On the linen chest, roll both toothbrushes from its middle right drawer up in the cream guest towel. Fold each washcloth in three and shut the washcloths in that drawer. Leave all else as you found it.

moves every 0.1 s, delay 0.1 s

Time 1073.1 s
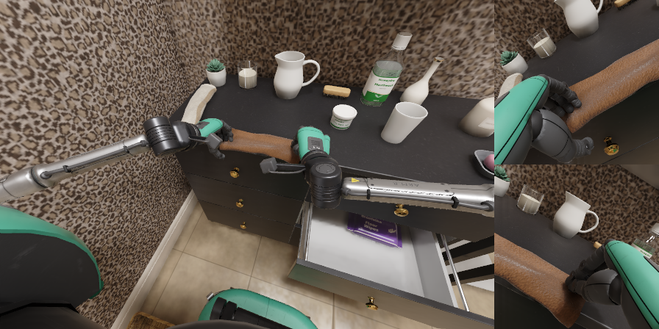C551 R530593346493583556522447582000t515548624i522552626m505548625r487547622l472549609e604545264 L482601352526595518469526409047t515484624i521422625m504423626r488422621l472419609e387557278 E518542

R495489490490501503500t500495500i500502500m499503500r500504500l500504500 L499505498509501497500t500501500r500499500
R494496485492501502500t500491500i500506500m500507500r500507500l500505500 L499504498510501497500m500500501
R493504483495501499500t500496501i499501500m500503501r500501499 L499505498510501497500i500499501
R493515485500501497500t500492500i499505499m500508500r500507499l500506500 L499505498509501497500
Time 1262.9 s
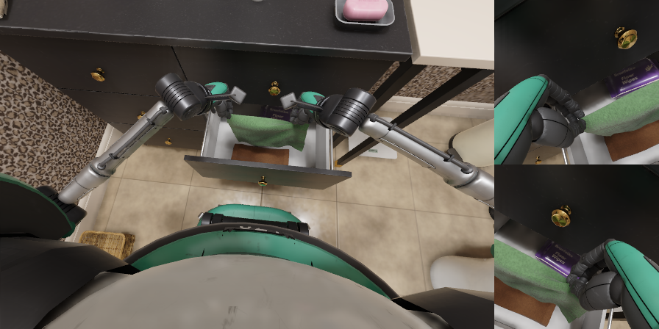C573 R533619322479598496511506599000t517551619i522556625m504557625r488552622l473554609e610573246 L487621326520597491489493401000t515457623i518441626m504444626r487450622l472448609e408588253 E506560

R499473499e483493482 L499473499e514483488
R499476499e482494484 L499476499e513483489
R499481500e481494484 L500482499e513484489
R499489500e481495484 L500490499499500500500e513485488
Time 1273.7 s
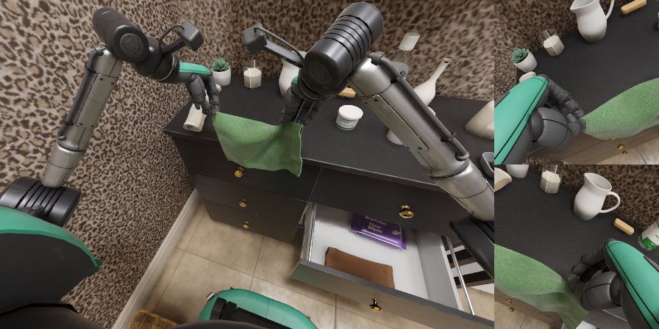C551 R521566339477597509531499595000t517551619i522556625m504557625r488552622l473554609e584565270 L480568353523597493468500405000t515457623i518441626m504444626r487451622l472448609e407573291 E518542

R509505526506500499500 L509506526505501498500
R510505527506500499500 L509505527506501498500
R510504527505499498500 L509503528506500498500
R509504527505499498500 L509504528506500498500
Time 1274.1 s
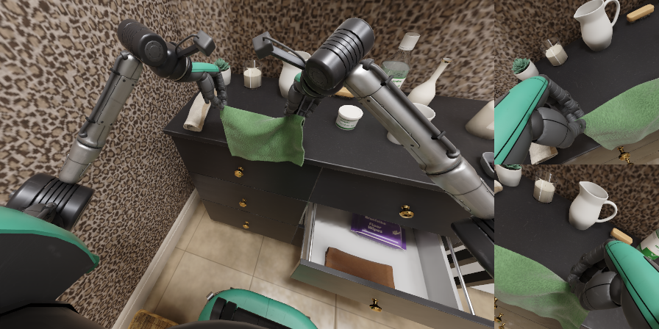C551 R525568351479597515531492595000t517551619i522556625m504557625r488552622l473554609e585565270 L483571364525597499468507406000t516457623i518441626m504444626r487451622l472448609e411574294 E518542

R509504527506500498500 L509504528506500498500
R509505527506500498500e500496502 L509505527506500498500
R509505526506500498500e500495502 L509504527506500498500
R510505526506500498500 L508505527506500499500
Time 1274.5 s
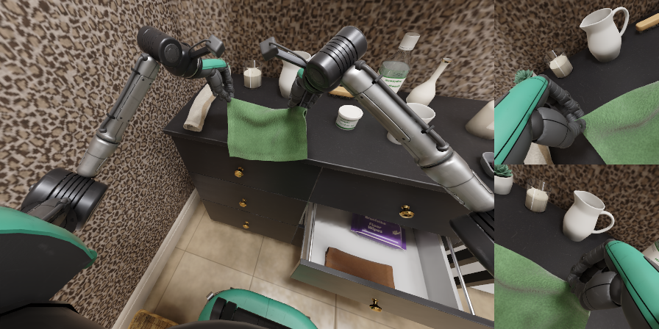C551 R529570362482596522530484594000t517551619i522556625m504557625r488552622l473554609e584564271 L487573376528596506467515407000t516457623i518441626m504444626r487451622l472448609e416574297 E518542

R509506526506499498500 L508506527507500499500
R508506526506499497500 L509507526507500499500
R508506526506500497500 L509506527507500498500
R509506526507500498500 L509506527507500498500
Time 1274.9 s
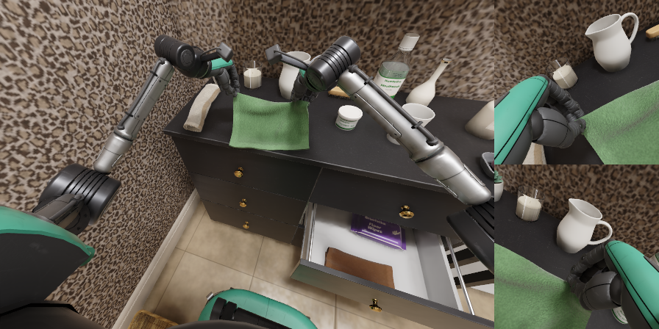C551 R533573374485595529528476593000t517552619i522556625m504557625r488552622l473554609e582562272 L491576387529595514467524408000t516457623i518441626m504444626r487451622l472448609e422575300 E518542

R509507525507500499500 L508507526507501498500
R508506523507499498500 L507506524507501498500
R507505520506499498500 L507506520506500497500
R505503515505500499500 L505504515504500498500
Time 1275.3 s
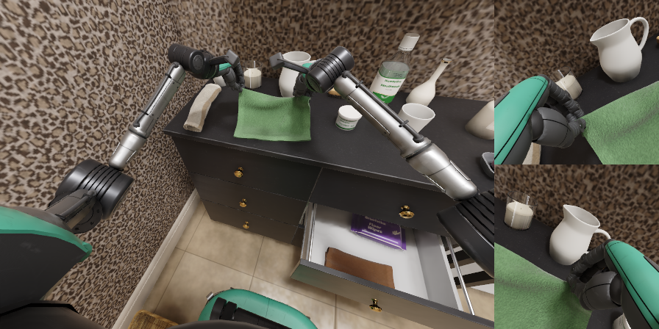C551 R536576385488592537527468591000t517552619i522556625m504557625r488552622l473554609e580562273 L495579399532592522467533411000t516456622i518441626m504444626r487451622l472448609e427575302 E518542

R503503510504500500500 L504503510503500499500
R502501505 L502501506
hold
R500499500
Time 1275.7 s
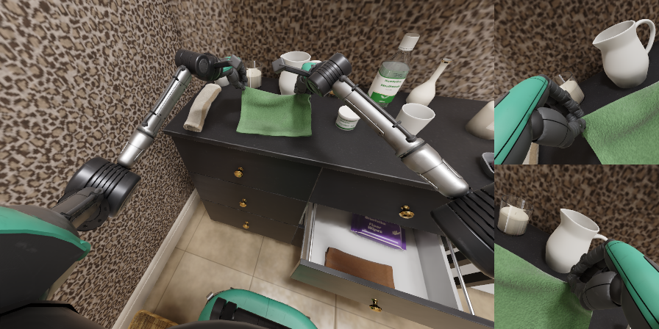C551 R538577390488590541526463589000t517552619i522557625m504557625r488552622l473554609e578562274 L497580404533591526467537413000t516456622i518441626m504444626r487451622l472448609e430575303 E518542

L499499499
hold
hold
hold
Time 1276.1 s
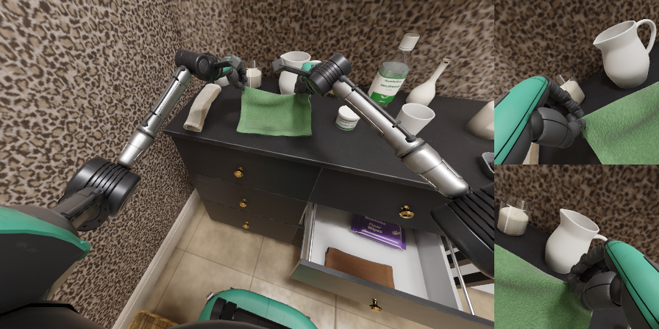C551 R538577390488590542526462589000t517552619i522557625m504557625r488552622l473554609e578562274 L496580404533591526468537413000t516456622i518441626m504444626r487451622l472448609e430575303 E518542

hold
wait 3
R499500497 L499499497
R498500494 L498500494501500500500
R497501490 L497501491
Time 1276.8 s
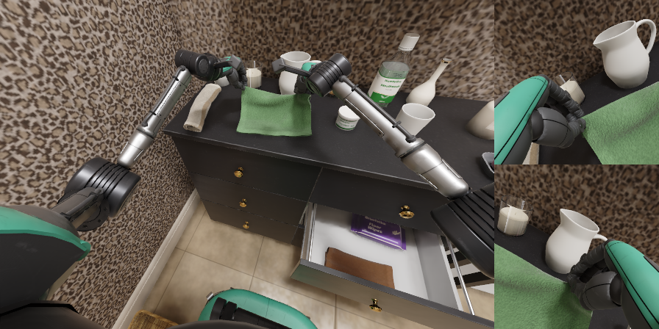C551 R538577390488590542526462589000t517552619i522557625m504557625r488552622l473554609e578562274 L496580403533591526468537413000t516456622i518441626m504444626r487451622l472448609e430575303 E518542

R496502488501500499500e508504495 L496503489501500499500
R495505486 L496504487
R494507486 L496506485
R495508486 L496507486
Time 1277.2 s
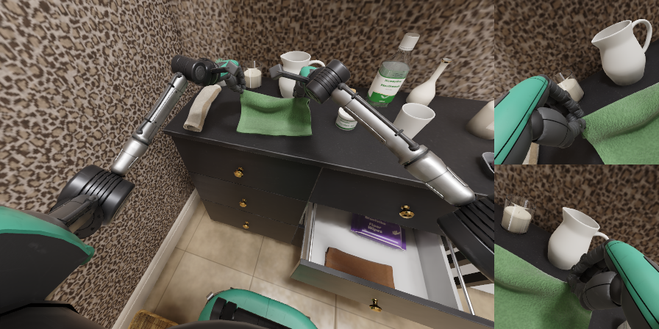C551 R536578385489590543526461588000t517552619i522557625m504557625r488552622l473554609e581564272 L495581399534590527468539413000t516456622i518441626m504444626r487451622l472448609e426577299 E518542

R495509487499500500500 L496509487499500501500
R496512488497500501500 L497512488498500501500
R496513490497500501500 L497514490497500501500
R497515492495500501500 L497515492496500502500
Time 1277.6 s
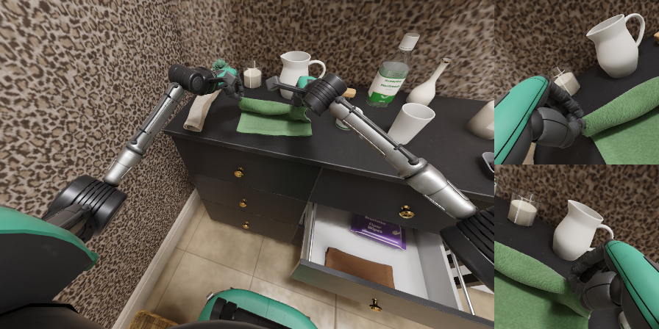C551 R534582380489590541526463589000t517552619i522557625m504557625r488552622l473554609e582568269 L493585394533590527468537413000t516456622i518441626m504444626r487451622l472448609e422580295 E518542

R498515494494501501500 L498515494494499503500
R498515496493501501500 L499516496493499503500
R499516497492501501500 L500516498493499503500
R501515500491501502500 L500514500492499504500
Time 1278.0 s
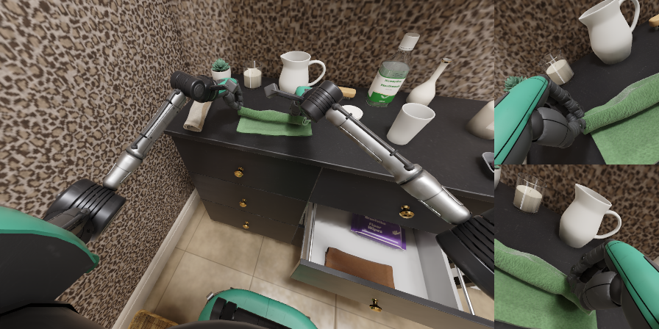C551 R533589377488593534528470591000t517552619i522556625m504557625r488552622l473554609e581569269 L492592391530593520468530410000t516456622i518441626m504444626r487451622l472448609e422581294 E518542

R502512503491501502500 L501512502492499504500
R501508503493501502500 L502509503493499503500
R501506503495501502500 L501507503495499502500
L500504502497500501500
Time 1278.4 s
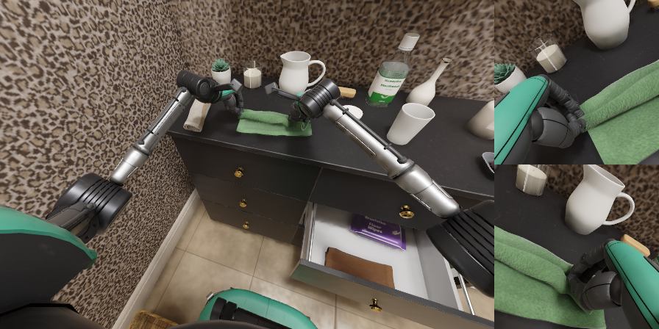C551 R533594377485596523529482594000t517552619i522556625m504557625r488552622l473554609e578568271 L492597391525596510468518407000t516456622i518441626m504444626r487451622l472448609e425579297 E518542

R501502501499500500500
hold
hold
R501502502 L500502502
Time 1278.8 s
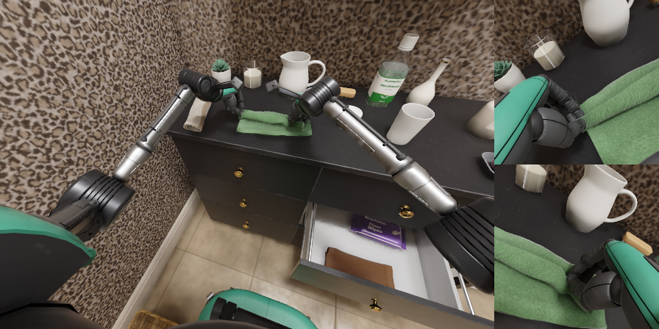C550 R534595378484597521530484594000t517552619i522556625m504557625r488551622l473554609e578568271 L492598392525597508467516407000t516456622i518441626m504444626r487451622l472448609e426579298 E518542

R502502504 L501502505501500500500
R503502507501500499500 L503501508
R503501509502500499500 L504501511501500500500
R504501510 L505501514502500499500
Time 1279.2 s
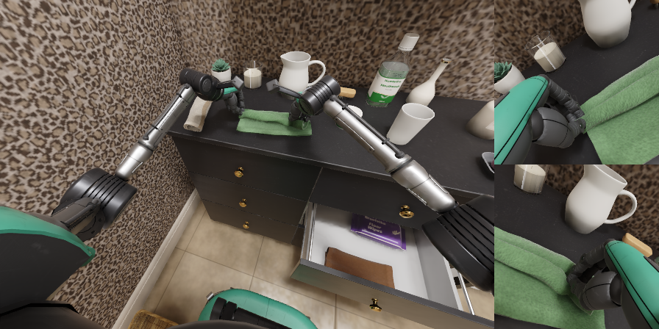C550 R534595380485596522530483594000t517552619i522556625m504557625r488551622l473554609e577567272 L493598394525597508467516407000t516456622i518441626m504444626r487451622l472448609e427578299 E518542

R505501512502500500500 L505501516
R505500513 L505501516502500499500
R505501513502500499500 L505501516
R505501513 L505502516
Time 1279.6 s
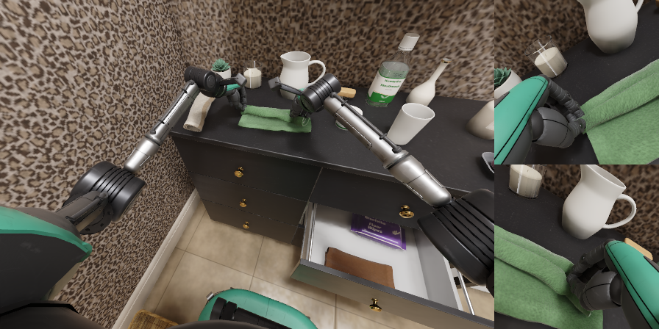C550 R536594384485596524529481594000t517552619i522556625m504557625r488551622l473554609e575566274 L495598400526596510467519407000t516456622i518441626m504444626r487451622l472448609e431577302 E518542

R504502512e496493505 L505503516501500500500
R504502511501500500500e496493505 L505503514
R504503510 L504503512
R503501508 L503502510501499500500
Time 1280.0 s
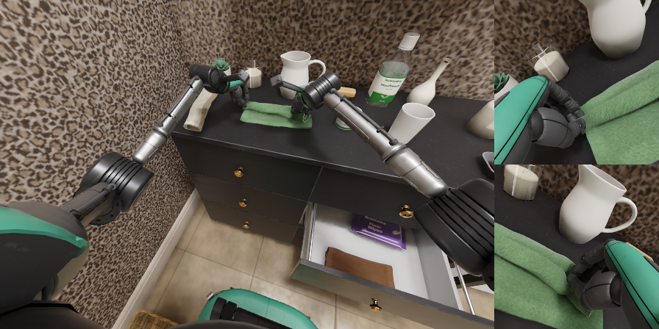C550 R537595389486596525529480594000t517552619i522556625m504557625r488551622l473554609e573563276 L497598406526596511467520408000t516456622i518441626m504444626r487451622l472448609e436574305 E518542

R502502506 L502503508
L501503504501500500500
hold
hold
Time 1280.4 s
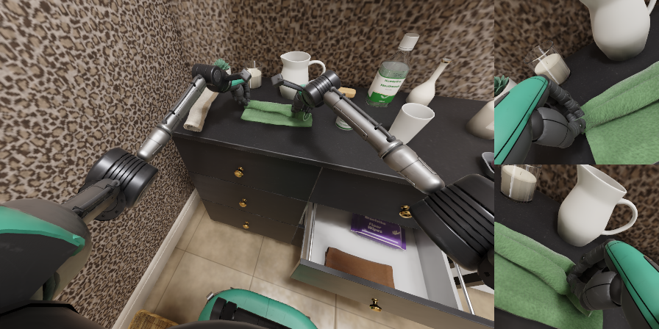C550 R538595391486596525529480594000t517552619i522556625m504557625r488551622l473554609e572562277 L498598408527596512467521408000t516456622i518441626m504444626r487451622l472448609e439573307 E518542

R501501502501500499500 L500502502501500500500t503476488
R502500503502500499500t500507497i498489496m500495498r499503500l500502500 L501501504t502482492i502517494m500508496r500498500l500498500
R502499504503500499500t499492503i498498499m500500499r499508500l499506500 L501499504502500499500t500499499i502506497m500500498r500493500l500494500
R502497504t498484505i499502500m500502500r500508500l500506500 L501497504502500499500t499506502i502502499m500499499l500493500
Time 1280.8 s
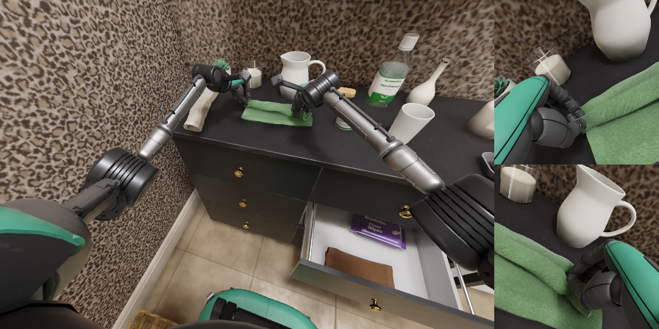C550 R538595392487595527529478593000t517551619i522557625m504557625r487552622l473555609e572562277 L498598409527595513467522408000t517456623i520441627m504444626r487449622l472447609e439573307 E518542

R501494504501500500500t498477505i500507500m501508500r501508500l499510500 L501494504t498514502i501496499m500492500r501492499l501490500
R501490504t498481504i500503500m500504500r500503500l500504500 L502490504t498511502i501499499m500496500r500495500l500495500
R501487503499500501500t498481502i500507500m500507500r500507500l500507500 L501486503499500501500t498513501i501494500m500493500r500491500l500492500
R501484502497501501500t499488501i499502500m500502500r500504500l500503500 L500485501497499501500t500503500i500499500m500499500r500496500l500497500
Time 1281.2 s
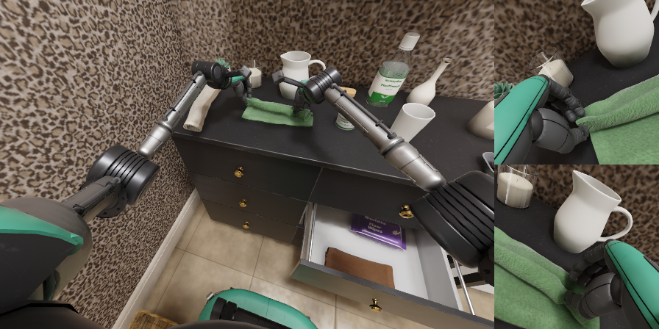C551 R539592393487595528529477593017t515530624i521562625m504562625r488561622l472564609e571561277 L499595411527595515467523408015t515468625i521439625m504438625r488441621l472438609e440572307 E518542

R501488499497501501500t500495500i500504500m500503500r500505500l500504500 L500489497497499501500t500503500i500496500m500496500r500494500l500494500
R500494495497500501500t501502499i500503500m500502500r500503500l500503500 L499495493497500501500t501500500m500498500r500498500l500498500
R502498491496500501500t501505499 L497498487497500502500t500502500i500496500m500497500r500496500l500497500
R502498488495500501500t500503500i500502500m500502500r500502500l500502500 L496498482496499502500i500498500r500498500l500498500
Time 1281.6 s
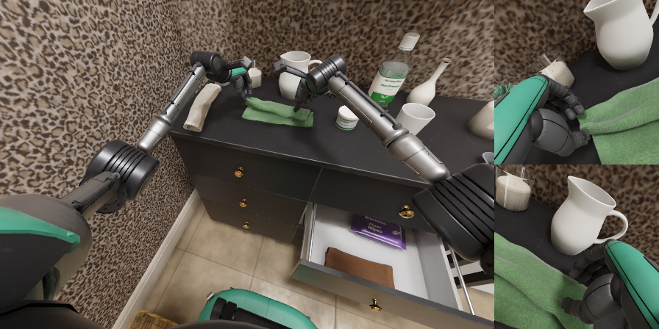C551 R539588392485596524529481594027t515524624i521566625m504566625r488567622l472569609e571558278 L498591409526596510467519407022t515472625i521435625m504435625r487434622l472432609e440569309 E518542

R503497487495501501500 L496498480495499502500t500502500i500498500m500498500r500498500l500498500
R503497487495501501500t500499500i500501500m500502500r500502500l500502500 L496498480495500502500t500502500i500498500m500498500r500498500l500498500
R502497487494500501500r500501500l500501500 L496498480495500502500l500498500
R502498487494500501500t500499500i500501500r500501500l500501500 L496498481495499502500
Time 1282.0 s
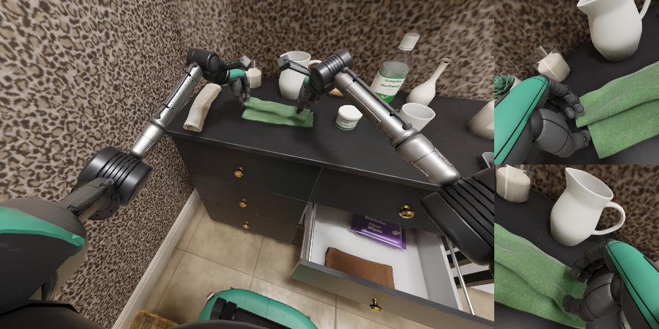C551 R540587386484597517531488594028t515525624i521568625m504568625r488569622l472571609e574559277 L497591400522597505468512406027t515474625i521432625m504432625r487432622l472430609e436572307 E518542

R502498490496501501500 L497499485495499502500t500501500m500499500
R501499493497501500500 L498499489
R501499496498500500500 L499499494498501501500
R500499499
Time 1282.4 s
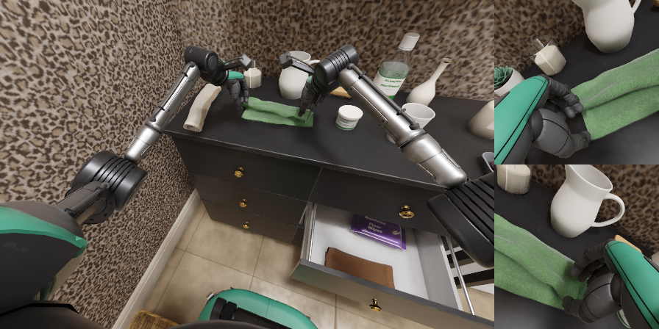C551 R541587382484598512531494595029t515525624i521569625m504569625r488569622l472571609e576559276 L495590394520598500469507405029t515475625i521431625m504431625r487431622l472429609e433573305 E518542

L500500500
hold
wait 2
R499500500
L499499500
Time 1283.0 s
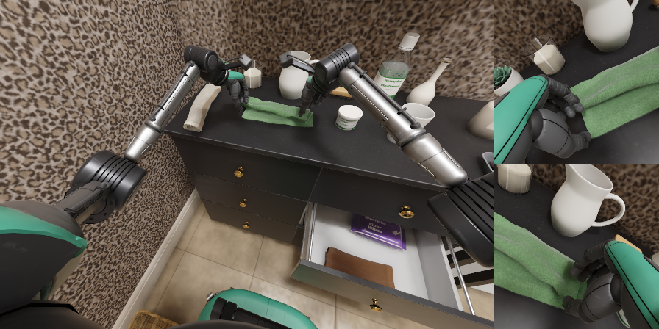C551 R541587382483598511531494595029t515525624i521569625m504569625r488569622l472571609e576559276 L495591394520598499468506406029t515475625i521431625m504431625r487431622l472429609e433573305 E518542

hold
hold
R499499499
hold
R500500500i500501500m500501500r500501500l500501500 L501500502t500501500i500499500r500499500l500499500
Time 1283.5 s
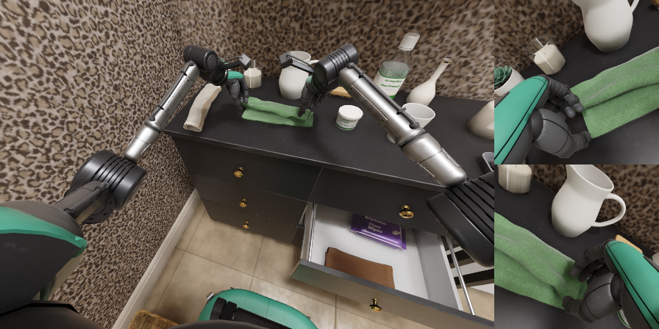C551 R540587382483598511531494595029t515525624i521569625m504569625r488569622l472571609e576559276 L495590394520598499468506406029t515475625i521431625m504431625r487431622l472429609e433573305 E518542

R500500501501501500500 L504500506501501500500
R499501501502503499500t500498500i500502500m500502500r500502500l500502500 L507500512502503499500t500502500i500498500m500498500r500498500l500498500
R498502501503505499500 L510501517503504499500
R498504501503505499500t500498500i500502500m500502500r500502500l500502500 L510503518503505499500t500502500i500498500m500498500r500498500l500498500
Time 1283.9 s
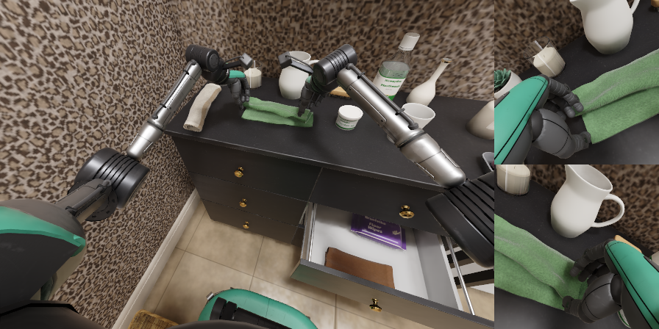C551 R540587383484598513533493594030t515524624i521570625m504570625r488570622l472572609e575559276 L497590397520598500466507406031t515476625i521430625m504431625r487430622l472428609e435572307 E518542

R498505501503505499500 L509504516503505498500
R499507501503506498500t500498500i500502500m500502500r500502500l500502500 L506505512504505498500t501503500i500498500m500498500r500498500l500498500
R499507501504506498500 L505505508504505499500
R500510500503504499500e500503499 L503507505503504499500t500501500
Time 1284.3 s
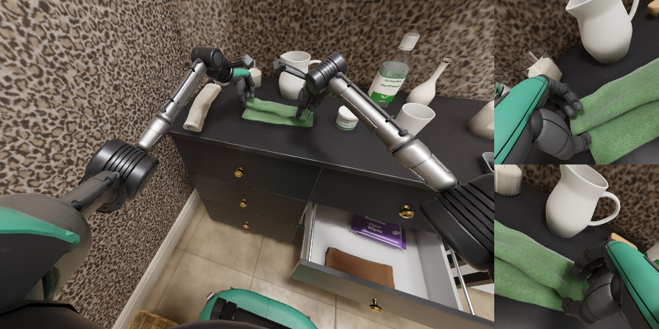C551 R540589383487597518540488591035t515522624i521572625m504572625r487572622l472574609e574561276 L500592404522597502459512409035t515478624i521428625m504428625r487428622l472426609e440569309 E518542

R500513500501502499500e501503498 L501512502502502499500
R501515500 L500514500
R500513500500501500500 L500512500
R500508500501500500500t501502500r500496500l500496500 L500508500t500497500i500501500m500501500r500505500l500505500
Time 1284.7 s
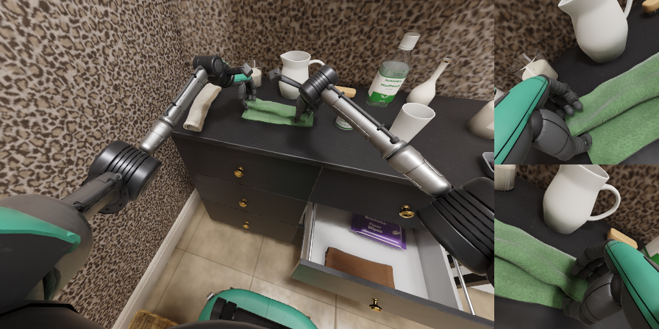C551 R540594384489597521544486589037t514521624i521573625m504573625r487573622l472575609e574563275 L501597405523597504456515411037t515479624i521427625m504427625r487427622l472425609e441570308 E518542

R500504501t501507499i500497500m500499500r500494500l500495500 L501505501501500500500t501493499i500503500m500502500r500506500l500506500
R501502502501500499500t500502500i500498500r500498500l500498500 L502502502t500495500i500505500m500505500r500504500l500504500
R501501502502500499500t500503500i500496500m500496500r500497500l500498500 L502501503502500499500t500499500i500502500m500502500r500502500l500502500
R502501503503500499500t500502500i500496500m500496500r500495500l500496500 L501501503502500498500t501489497i499506499m500503499r500503500l500503500
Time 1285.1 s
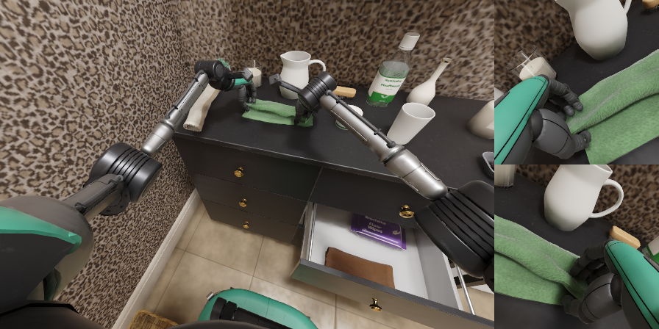C551 R540596385490597522544484589031t515525624i521571625m504572625r487570622l472571609e573563275 L501599406524597506456516411030t515474624i521430625m504430625r487432622l472430609e441571308 E518542

R502501503503500499500t500503500i500496500 L501501502503500498500t502476493i499512497m500506498r500504500l500504500
R502501503502500499500t500503500i500496500m500496500r500495500l500495500 L501500502t503470489i499515496m500508498
R501500502t500503500i500496500m500497501l500496500 L501500503502500500500i500512496r500503500l501502500
R501500502501500499500t500503500i500496500m500497501r500495500l500495500 L501500503i500511497m501506499r500503500l501503500
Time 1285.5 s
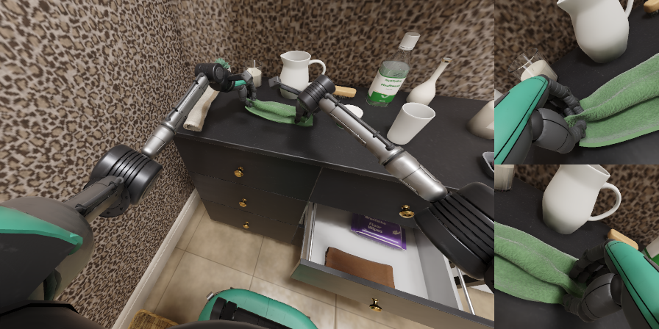C551 R541596386491596526543480588024t515527624i521566625m504566624r488564622l472567609e574564275 L502599407526596509457520412005t517457620i520439624m504436624r487436622l472434609e441572308 E518542

R501500502t500504500i500496500m500496501l500496500 L501500502501500499500t501485494m501506499r500503500l500503500
R501500502501500500500i500495500m500496500r500495500l500495500 L501499502t501484493i499512496r500503500l500503500
R501500502t500504500i500495500m500495500 L501499502i499513496m500506499r500503500l500503500
R501500502t499504500i500495500m500495500r500494500l500495500 L501499502t501483492i500514495m500507498r500503500l500503500
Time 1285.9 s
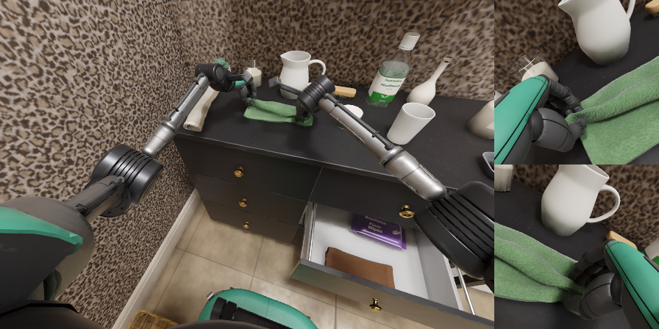C551 R541596386492596527543479588016t516530624i521561625m504562625r488560622l472561609e574564275 L502599408527596510457521412003t517456620i521438624m505439624r487439622l472437609e442571308 E518542

R501500502t499505500i500495500m500495500r500494500l500495500 Li500515495
Rt500505500i500495500m500494500r500494500l500495500 L501500501501500500500t501482492r500502500l500502500
Rt500506500i500494500m500494500r500494499l500495500
Rt499507499i500493499m500494499r500494499l500495500 Li499515495
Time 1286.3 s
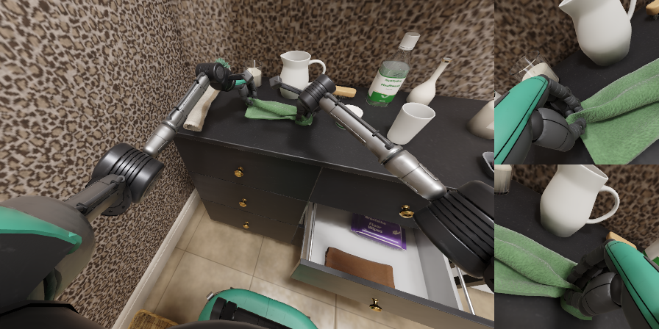C551 R541596387492596528543478588008t516533625i521556626m504557626r487553622l472555609e573564275 L503598409527596511457522412002t517456621i521438625m504440624r487442622l472440609e442571308 E518542

Rt499508499i500492498m500493499l500495500 Lt501481491i499516494m500507497r500501500l500501500
Rt499503499i499492498m500492499r500497500
Rt500511497i499494498m501496498
Rt501524492i498487495m501492496
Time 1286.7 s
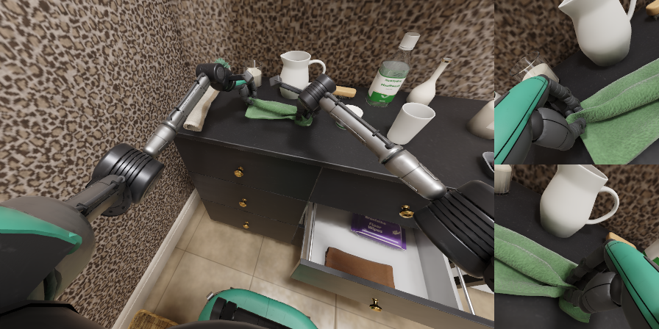C551 R541595387492596528543478587005t516534626i522553626m503554627r487549622l472549609e573563275 L503598409527596511457522413002t517456621i520438625m504440624r487443622l472441609e442571308 E518542

R500502500500500500500t503536485i498482492m501490494
Rt504538483i498482492m501489494
Li500517494m500508497
Rt504536483i499480491 Lr500501500
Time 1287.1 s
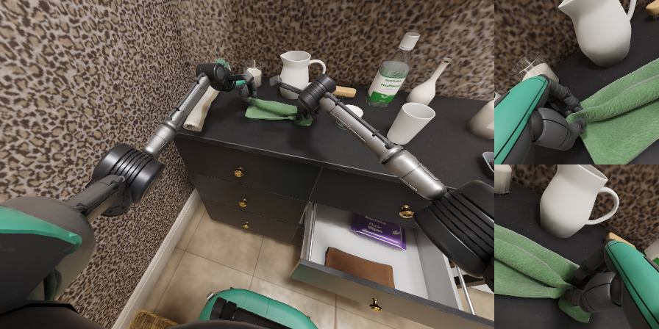C551 R541595387492596528543478587002t515535625i520552626m504553626r487548622l472549609e573563275 L503598409527596511457522413002t517456621i520438625m504440624r487444622l472442609e442571308 E518542

Ll500501500
hold
Lt501480490
hold
hold
hold
L500501501
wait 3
R499501498499500500500t503532485i498482492m500490495r500500499l500501500
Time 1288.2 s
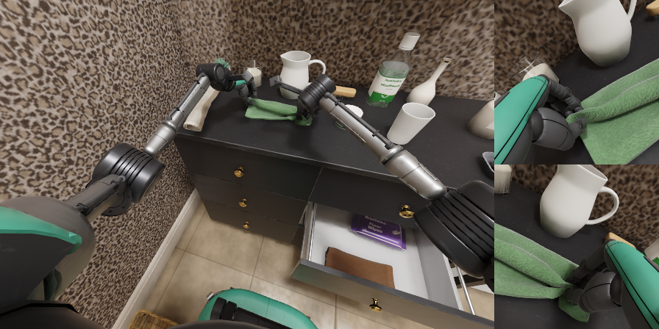C551 R541595387492596528543478587002t516536625i522553626m504553626r487548622l472549609e573564275 L503598409527596511457522413002t517456621i521438625m503440624r487444622l472443609e442571308 E518542

R499501497497500501500t501522492i498490495m500495496r500503500l500504500
R498501496496500502500t500503498i500503499m500504499r500510500l500510500
R498500496496500502500t500502499i502501499m500501499r500507500l499507500
R498500496497500502500t500496499i502506499m500505499r501509499l500509500
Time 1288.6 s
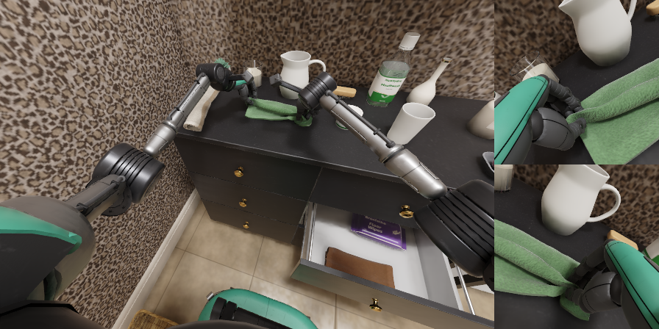C551 R541595386491597524544482588005t515537625i520556626m504557626r487553621l472555609e573563275 L503598409527596511457522413002t517456621i521438625m503440624r487444622l472443609e442571308 E518542

R498498496497500502500t500498500i501503499m500502499r501506500l501504500
R498496496497500501500t500493500i501508499m500508499r501510500l500507500 L499498500
R498492497498500501500t500497500i500503500m500504500r500504501l500504500 L499496500
R499487498499500501500t500493500i499506500m500510499r499507500l500508500 L500494500
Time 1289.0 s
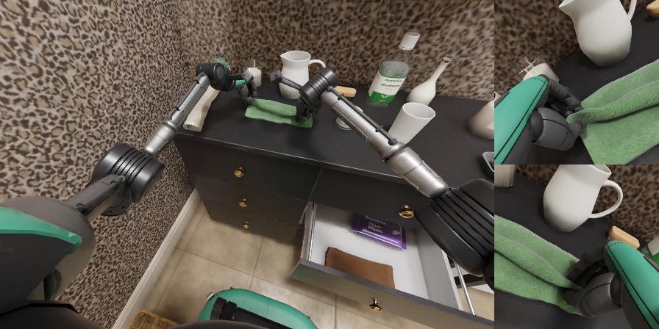C551 R540594384489597520544487589016t515532624i522562625m504563625r488563621l472563609e573563275 L503598409527596511457522413002t517456621i521438625m503440624r487444622l472443609e442571308 E518542

R500484499t500490500i499509500m500510500r499509500l500510500 L501493500
R500485500t500490500i500510500m500509500r500510500l500511500 L500493500
R499489500t500493500 L500494499
L500496499
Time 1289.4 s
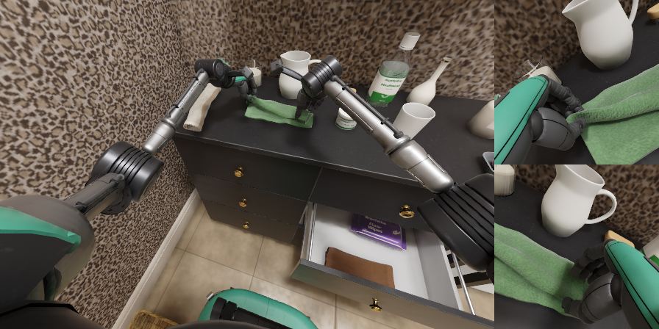C551 R540589384488597520544487589036t515522624i521572625m504573625r488573621l472575609e574561276 L503596409527596511457522413002t517456621i521438625m503440624r487444622l472443609e442570308 E518542

Rr500501500
hold
R500499499
hold
hold
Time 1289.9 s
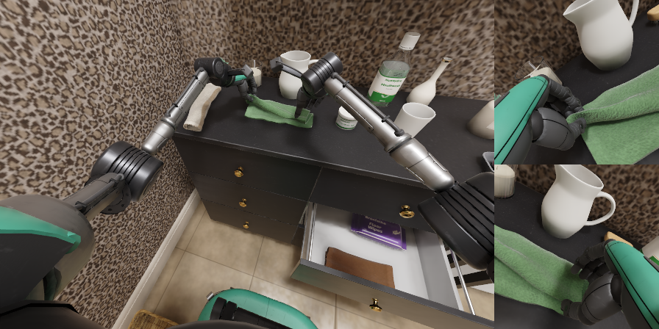C551 R539588383488597520544487589039t515520624i521574625m504574625r488574621l472576609e574561276 L503595409527596511457522413002t517456621i521438625m503440624r487444622l472443609e442570308 E518542

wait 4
L500499499
hold
hold
hold
R501501500t500503500r500499500l500499500
R501503501501500499500t501508499i500497500m500499500r500496500l500496500
R501505501502500499500t500504500i500496500m500496500
R500507501503500498500t500503500i500496500r500495500l500495500
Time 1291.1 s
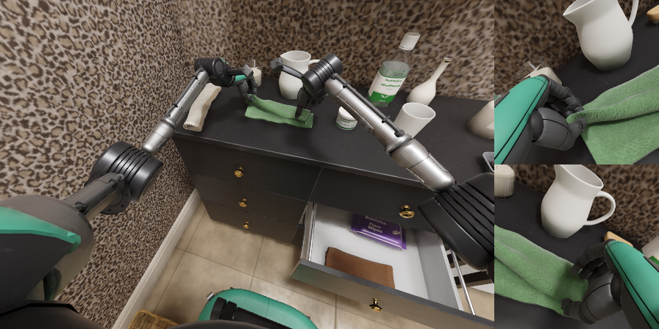C551 R540588384488597520544487589036t515523624i521573625m504574625r488573621l472575609e574561276 L503595408527596511457522413002t517456621i521438625m503440624r487444622l472443609e442570308 E518542

R500509500i500496500m500496500
R500509500502500499500t500501500i500499500m500501500
R501509500501500500500t501508498i499496499m500499500
R501510500t500501500i500499500m500498500
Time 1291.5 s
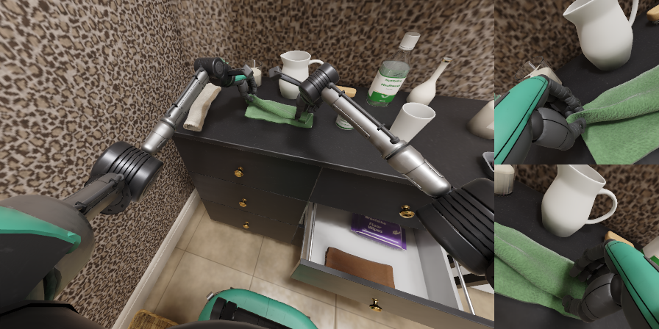C551 R540592384490597523544483588029t515525624i521568625m504570625r488568621l472570609e574563275 L503595408527596511457522413002t517456621i521438625m503440624r487444622l472443609e442570308 E518542

R500509500499500501500t500502500i500499500m500499500r500497500l500497500
R500507500t500508498i500496499m500498499r500496500l500496500e500498500
R501504501500500500500t501520494i499489498m500495499r500496500l500496500e501498500
R501501501502500499500t502525491i499487496m500493498
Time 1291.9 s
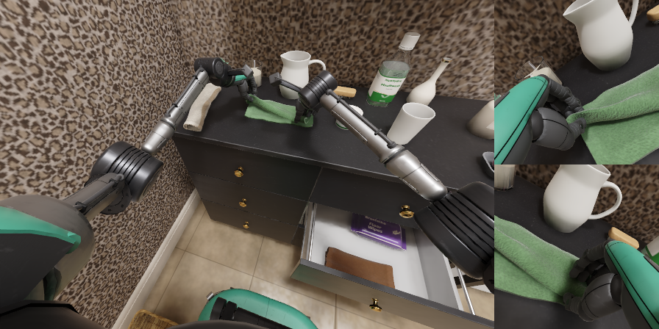C551 R540596384489597523544484589022t516530624i521566625m504569625r488566622l472568609e574564275 L503595408527596511457522413002t517456621i521438625m503440624r487444622l472443609e442570308 E518542

R500501501502500499500t502520492i500489497m500493499r500498500l500498500
R501500502503500498500t502514494i500490497m500494499r500497500l500497500
Rt502514494i500488497m500495499r500497500l500497500
R501501501502500499500t501514493i499487496m500495499r500497500l500496500
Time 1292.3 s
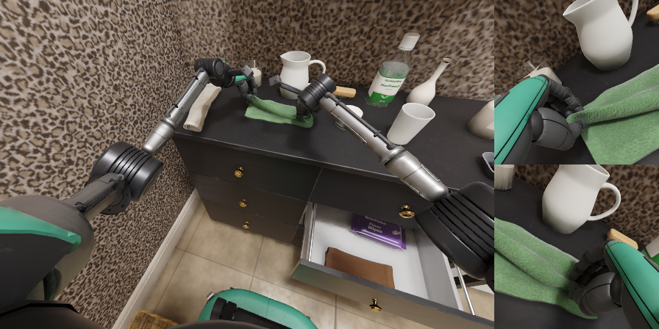C551 R541596385491596526543480588001t517545620i521560624m504562623r488562621l472565609e574564275 L503595408527596511457522413002t517456621i521438625m503440624r487444622l472443609e442570308 E518542

R501500502t501516493i499486496m500495499r500497500l500496500
R501500502i499486495r500497500
Rt502517492i500485495m501496499r500497500l500498500
R501500501t502518492m501495499r500497500l500498500
